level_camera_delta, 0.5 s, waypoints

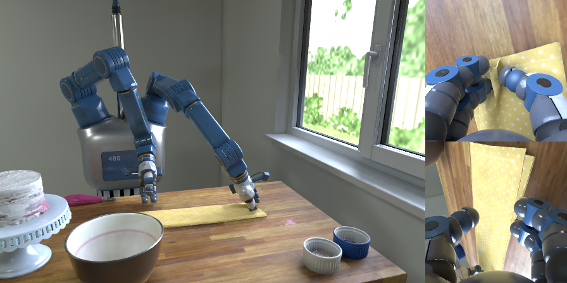R -212 410 947, 19 65 -74, -16 76 63, 35, tips 0 -30 115, 15 28 117, -15 28 117. L 139 442 953, 41 87 28, 5 28 -96, 7, tips 0 15 115, 15 -16 118, -15 -15 119. Camera 469, 0 23 97, 100 -1 0

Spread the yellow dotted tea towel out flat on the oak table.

R500500500i500500500m500500500 L501503497502500500493t500492500i500510501m500504502
